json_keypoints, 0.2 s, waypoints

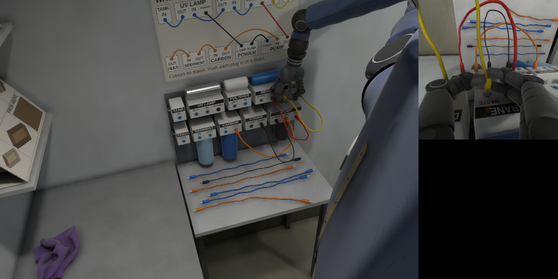R 456 -835 1060, 14 7 -99, 80 57 16, 2, tips 0 -15 157, 15 6 159, -15 15 160. Base. Camera 152 473 1883, 38 -70 -61, -91 -41 -9
{"arm": {"points": [438.8, -843.3, 1178.9, 446.9, -841.5, 1058.7, 464.9, -828.6, 1062.2], "thumb": [0.0, -14.7, 157.1], "index": [15.2, 5.6, 159.0], "middle": [-15.2, 14.8, 159.7]}, "base": [0.0, 0.0, 0.000]}

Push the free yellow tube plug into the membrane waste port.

{"arm": {"points": [442.9, -848.2, 1179.2, 451.9, -845.6, 1059.2, 467.9, -834.2, 1062.3], "thumb": [0.0, -1.6, 149.6], "index": [15.2, -5.1, 152.4], "middle": [-15.2, 2.3, 153.6]}}
